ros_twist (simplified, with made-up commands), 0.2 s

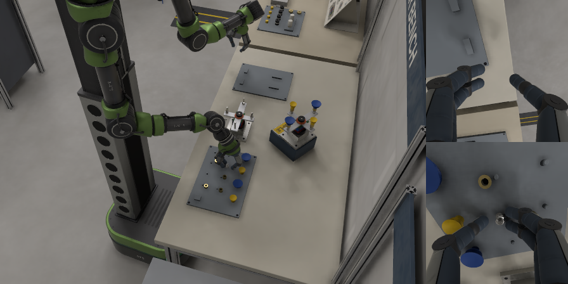R 416 -41 27, 0 0 -100, -99 11 0, 24, tips 0 -21 146, 12 20 147, -12 19 147. L 237 609 121, -1 0 -100, -97 22 1, 36, tips 0 27 145, 12 -26 147, -12 -26 146. Base. Camera 709 -1020 1374, -22 61 -76, 94 35 1

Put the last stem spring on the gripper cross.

right_twist: {linear: {x: 0.000, y: 0.001, z: -0.005}, angular: {x: 0.00, y: 0.00, z: 0.00}}
right_gripper: {position: 0.024}
right_thumb: {thumb_x: 0.000, thumb_y: 0.000, thumb_z: 0.000}
right_index: {index_x: 0.000, index_y: 0.000, index_z: 0.000}
right_middle: {middle_x: 0.000, middle_y: 0.000, middle_z: 0.000}
left_twist: {linear: {x: 0.000, y: 0.000, z: 0.000}, angular: {x: 0.00, y: 0.00, z: 0.00}}
left_gripper: {position: 0.036}
left_thumb: {thumb_x: 0.000, thumb_y: 0.000, thumb_z: 0.000}
left_index: {index_x: 0.000, index_y: 0.000, index_z: 0.000}
left_middle: {middle_x: 0.000, middle_y: 0.000, middle_z: 0.000}
cmd_vel: {linear: {x: 0.000, y: 0.000}, angular: {z: 0.00}}
